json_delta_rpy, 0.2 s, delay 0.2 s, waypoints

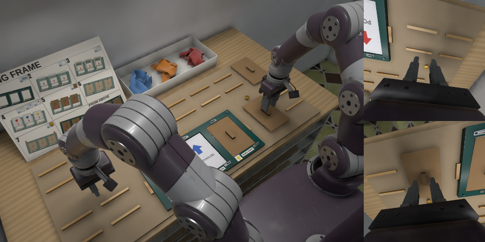R 385 -305 69, -1 1 -100, -2 100 1, 30. L 412 341 111, -1 -1 -100, -2 100 -1, 30. Base. Camera -20 348 849, 53 -35 -78, -57 -82 -2

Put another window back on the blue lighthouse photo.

{"right": {"position": {"x": 0.8, "y": -0.5, "z": -19.2}, "rotation": {"roll": -0.2, "pitch": 0.0, "yaw": 0.0}}, "left": {"position": {"x": -0.3, "y": 0.4, "z": -0.1}}, "base": {"forward": 0.0, "left": 0.1, "turn_left": 0.0}}
